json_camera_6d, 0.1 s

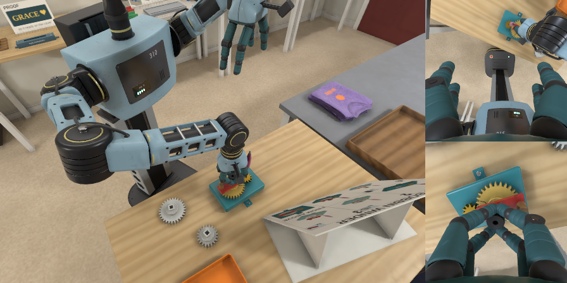R 63 111 710, 8 63 77, -97 24 -9, 0, tips 19 -5 130, 19 6 131, -19 5 131, -19 -6 131. L 77 -211 539, 3 66 75, -57 63 -53, 112, tips 19 66 131, 19 -66 131, -19 -66 131, -19 66 131. Base. Camera 1531, -3 -66 -75
{"right": {"position": [0.063, 0.111, 0.710], "rotation": [0.237, 0.741, -0.629, -0.968, 0.235, -0.087], "gripper": 0.000, "thumb": [0.019, -0.005, 0.130], "index": [0.019, 0.006, 0.131], "middle": [-0.019, 0.005, 0.131], "ring": [-0.019, -0.006, 0.131]}, "left": {"position": [0.077, -0.211, 0.539], "rotation": [0.820, 0.417, -0.393, -0.572, 0.629, -0.526], "gripper": 0.112, "thumb": [0.019, 0.066, 0.131], "index": [0.019, -0.066, 0.131], "middle": [-0.019, -0.066, 0.131], "ring": [-0.019, 0.066, 0.131]}, "base": [0.000, 0.000, 0.000]}

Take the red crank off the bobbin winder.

{"right": {"position": [0.063, 0.111, 0.710], "rotation": [0.744, 0.477, -0.467, -0.662, 0.618, -0.424], "gripper": 0.000, "thumb": [0.018, 0.004, 0.125], "index": [0.019, -0.009, 0.123], "middle": [-0.019, -0.011, 0.123], "ring": [-0.019, 0.010, 0.123]}, "left": {"position": [0.078, -0.211, 0.539], "rotation": [0.820, 0.417, -0.393, -0.572, 0.630, -0.526], "gripper": 0.112, "thumb": [0.019, 0.066, 0.131], "index": [0.019, -0.066, 0.131], "middle": [-0.019, -0.066, 0.131], "ring": [-0.019, 0.066, 0.131]}, "base": [0.000, 0.000, 0.000]}
